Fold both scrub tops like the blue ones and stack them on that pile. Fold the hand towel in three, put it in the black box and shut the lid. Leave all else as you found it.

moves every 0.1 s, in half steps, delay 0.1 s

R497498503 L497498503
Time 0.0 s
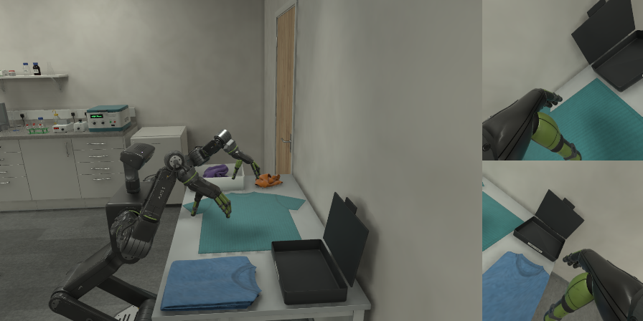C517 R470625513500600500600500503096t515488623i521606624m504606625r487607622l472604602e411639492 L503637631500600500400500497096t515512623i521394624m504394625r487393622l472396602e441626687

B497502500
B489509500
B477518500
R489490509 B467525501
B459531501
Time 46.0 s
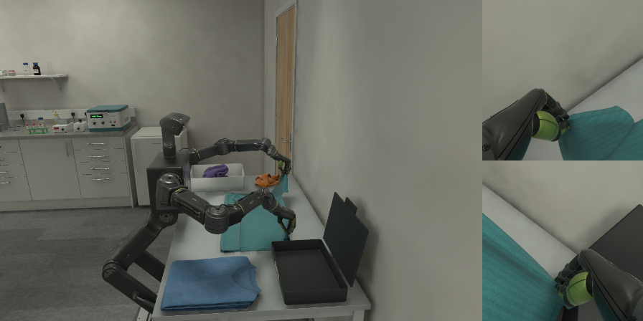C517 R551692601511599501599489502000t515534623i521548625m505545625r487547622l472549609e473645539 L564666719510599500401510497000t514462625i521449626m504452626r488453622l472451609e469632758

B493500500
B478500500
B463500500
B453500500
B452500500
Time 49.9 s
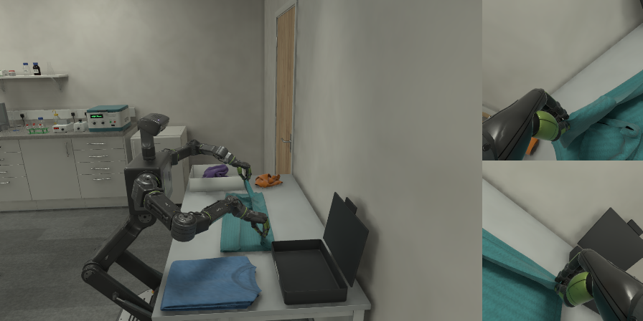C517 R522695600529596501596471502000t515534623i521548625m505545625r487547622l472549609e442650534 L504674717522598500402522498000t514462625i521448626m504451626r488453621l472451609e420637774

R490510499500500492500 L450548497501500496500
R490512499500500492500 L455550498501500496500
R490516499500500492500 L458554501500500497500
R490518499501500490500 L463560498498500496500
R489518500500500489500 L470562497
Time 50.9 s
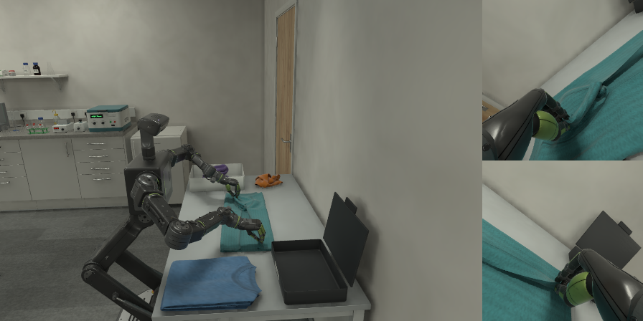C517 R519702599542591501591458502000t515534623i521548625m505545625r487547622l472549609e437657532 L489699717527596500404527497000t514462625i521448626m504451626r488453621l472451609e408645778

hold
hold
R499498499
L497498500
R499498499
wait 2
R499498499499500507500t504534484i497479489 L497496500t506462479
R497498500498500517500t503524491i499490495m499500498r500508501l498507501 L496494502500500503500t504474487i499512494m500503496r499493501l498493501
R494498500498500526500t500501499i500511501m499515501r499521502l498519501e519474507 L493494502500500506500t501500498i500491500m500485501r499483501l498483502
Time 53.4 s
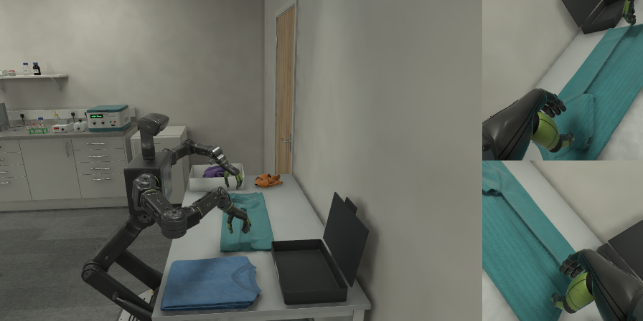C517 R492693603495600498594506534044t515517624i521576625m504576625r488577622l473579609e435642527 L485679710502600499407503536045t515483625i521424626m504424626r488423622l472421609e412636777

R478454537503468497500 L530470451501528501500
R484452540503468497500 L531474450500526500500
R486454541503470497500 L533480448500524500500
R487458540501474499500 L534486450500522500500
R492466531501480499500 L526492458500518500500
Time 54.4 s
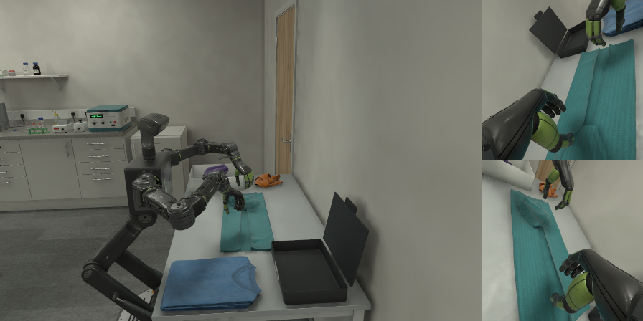C517 R485674619499600500569501572044t515517624i521576625m504576625r488577622l473579609e441636532 L499670689500600500428500569045t515483625i521424626m504424626r488423622l472421609e435634765

B500499500
R500500500 B500492500
B500479500
B500464500
B500453500
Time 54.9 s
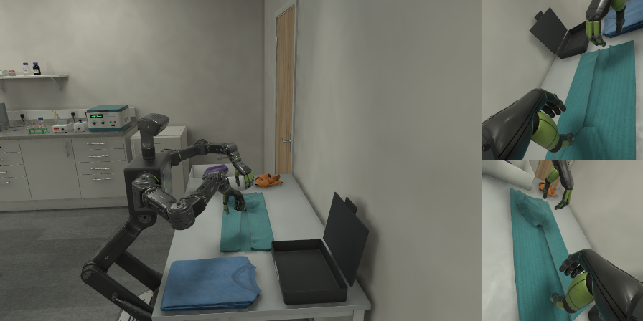C517 R485674617499600499569501572044t515517624i521576625m504576625r488577622l473579609e441636528 L499671687501600499427501569045t515483625i521424626m504424626r488423622l472421609e435634761

B500447500
B500446500
B500451500
B500462500
B500476500
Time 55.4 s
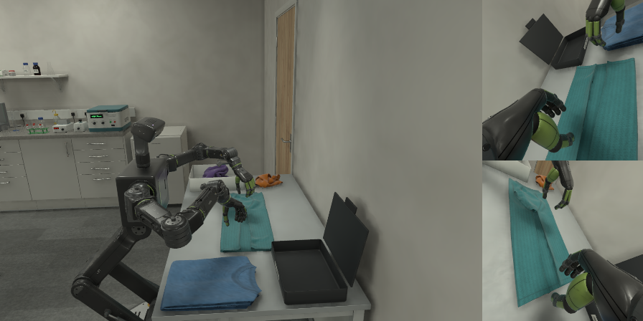C517 R486674588499600500569500572044t515517624i521576625m504576625r488577622l473579609e442636501 L500670658501600500427500569045t515483625i521424626m504424626r488423622l472421609e436634735

hold
R497496509
hold
hold
hold
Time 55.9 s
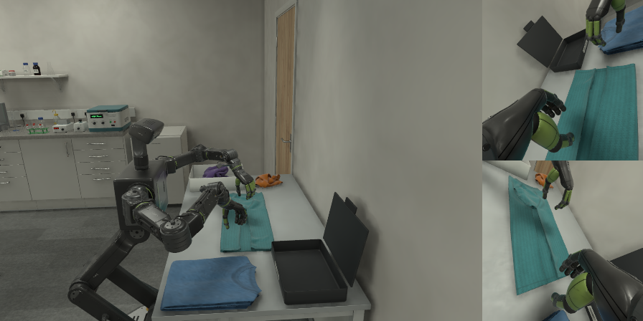C517 R486674584499600499569501572044t515517624i521576625m504576625r488577622l473579609e443636495 L500670654501600499427501569045t515483625i521424626m504424626r488423622l472421609e436634729

hold
hold
hold
hold
hold
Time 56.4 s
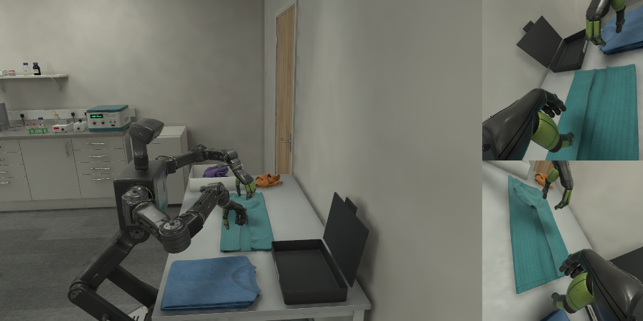C517 R487674583499600500570501572044t515517624i521576625m504576625r488577622l473579609e442636495 L500670653501600500427501569045t515483625i521424626m504424626r488423622l472421609e436634729

hold
L497498497499500501500
L495498490494500503500
L494498480492498506500
L491498472486498509500
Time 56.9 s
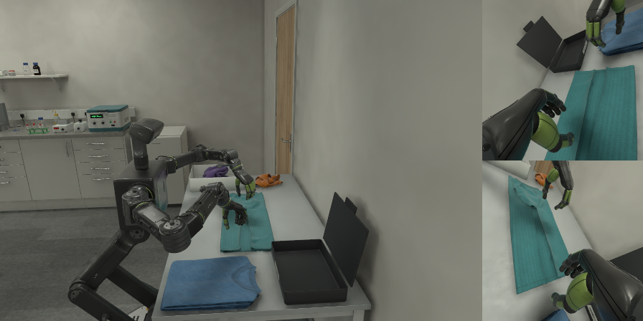C517 R486674583499600500569501572044t515517624i521576625m504576625r488577622l473579609e442636495 L500670652499600498427501569045t515483625i521424626m504424626r488423622l472421609e436634729

Re501500499 L486496462479498513500e508500494
L485494455475496518500e510500493
L483488448472494521500e515504490
L481486441467492526500e517506488
L478482436463492531500e518504487
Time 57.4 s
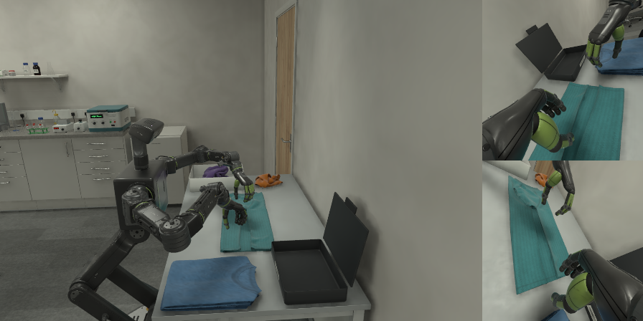C517 R486674583499600500569501572044t515517624i521576625m504576625r488577622l473579609e442636495 L496669641486597479425504566045t515483625i521424626m504424626r488423622l472421609e439635726

L480476431461490535500e519504485
L481468427459488541500e522510480
L485460428455484545500e521508481
L491454428452482551500e521512478
L497448431452480556500e522512477
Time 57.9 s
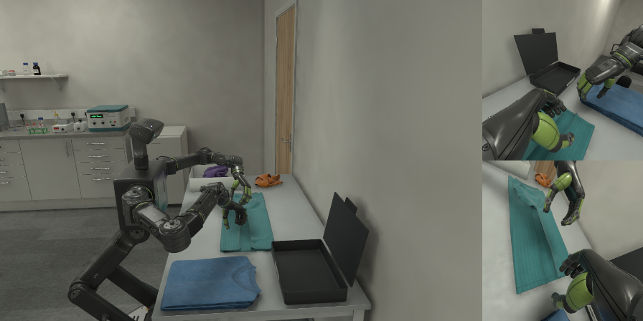C517 R486674583499600500570501572044t515517624i521576625m504576625r488577622l473579609e442636495 L491661620460572443418499557045t515483625i521424626m504424626r488423622l472421609e444636722

L505444433451478561500e522508477
L517446439451476566500e523514472
L528440444451474572500e525518468
L541444454451472578500e522512471
L554458460453472582500e523518467
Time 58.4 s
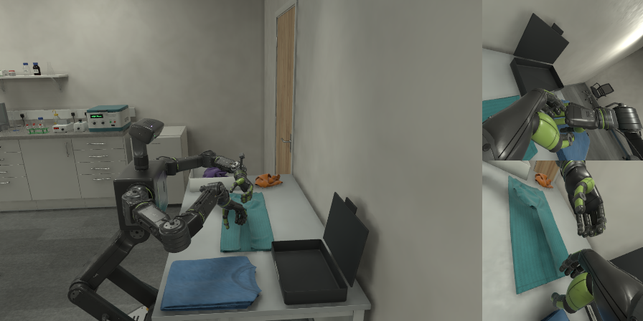C517 R486673583500600500569500572044t515517624i521576625m504576625r488577622l473579609e442635495 L494644602450510414416471545045t515483625i521424626m504424626r488423622l472421609e450639715

L566468466454470586500e523520464
L573480473456468588500e520514467
L580502479459468593500e520516464
L582522484460468597500e520518461
L579540487462468599500e520518458
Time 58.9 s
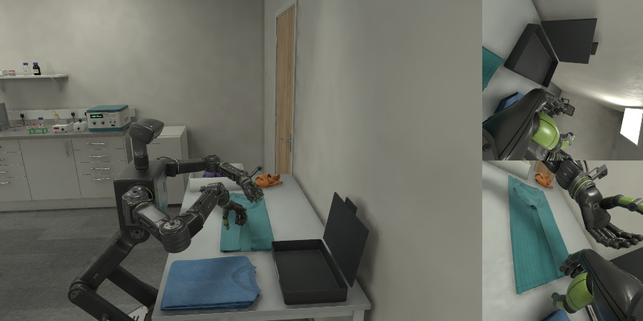C517 R486674583499600500569501572044t515517624i521576625m504576625r488577622l473579609e442636495 L514636593496448415445430546045t515483625i521424626m504424626r488423622l472421609e456643705

L573564490466468600500
L562582490469468600500
L546600489470468601500e514520459
L531610488473468601500e514520456
L517610488477468600500e513512457
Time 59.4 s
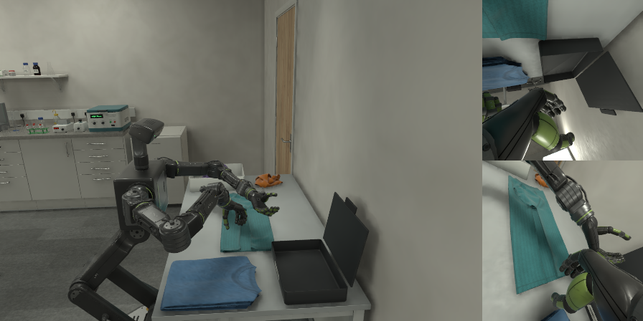C517 R486674583499600500569501572044t515517624i521576625m504576625r488577622l473579609e442636495 L536655590569456442503422563045t515483625i521424626m504424626r488423622l472421609e461648695

L507598493479466595500
L501576499480464591500
L500550506480462585500
L500520508478462578500
L499496507477464574500e512474470
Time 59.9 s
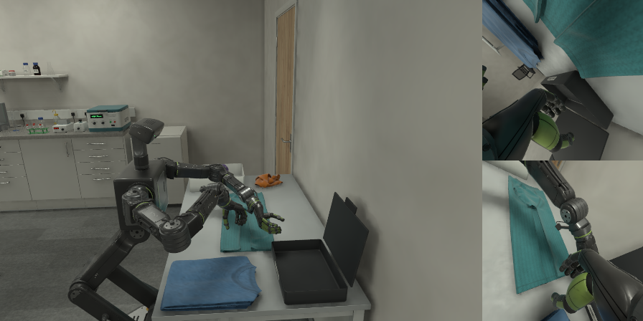C517 R486674582499600500569501572044t515517624i521576625m504576625r488577622l473579609e442636495 L540682590594523474534457583045t515483625i521424626m504424626r488423622l472421609e464649685

L495478506478466570500
L486466500478470567500e509466476
L477462495479474563500e506464479
L473456491479478560500e506472476
L466458490482482560500e504478476
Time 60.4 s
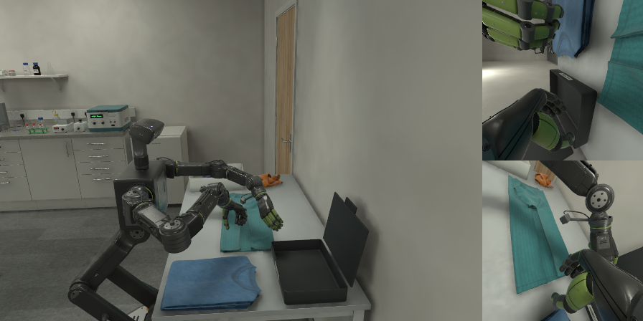C517 R486674583499600500569501572044t515517624i521576625m504576625r488577622l473579609e442636495 L537679591566574488522495597045t515483625i521424626m504424626r488423622l472421609e466641678

L462466497486484558500e505482477
L465476508493486554500e502482483
L471494519500488547500
L477506528505490538500
L480516530509492531500
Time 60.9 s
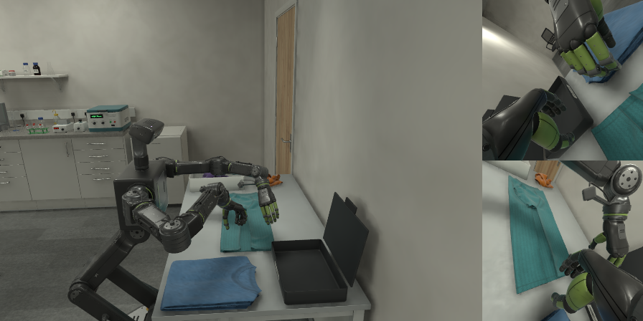C517 R486674583499600500569501572044t515517624i521576625m504576625r488577622l473579609e442636495 L527673591524596487505512599045t515483625i521424626m504424626r488423622l472421609e467636674

L484518529511494524500
L487516526510496518500
L489512523507498515500
L492508517505498510500e501512493
L493504510503498506500
